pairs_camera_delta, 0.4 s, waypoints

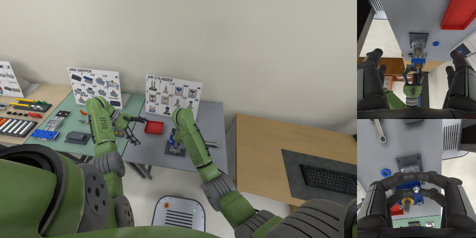R 17 142 756, 0 59 81, -29 77 -56, 0, tips 18 -6 130, 18 4 130, -18 11 131, -18 -13 131. L -217 71 745, 64 53 56, 15 -80 58, 126, tips 18 74 147, 18 -74 147, -18 -74 147, -18 74 147. Base. Camera 847, 0 -59 -81

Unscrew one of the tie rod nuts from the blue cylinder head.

R: position x=+1 y=-3 z=+3 rotation rx=+0.3 ry=-5.1 rz=-6.9 thumb thumb_x=+0 thumb_y=+8 thumb_z=-5 index index_x=+0 index_y=-12 index_z=-9 middle middle_x=+0 middle_y=-16 middle_z=-9 ring ring_x=+0 ring_y=+16 ring_z=-10 | L: position x=+0 y=+0 z=+1 rotation rx=+0.0 ry=-0.1 rz=+0.1 | base forward=+0 left=+0 turn_left=+0.0
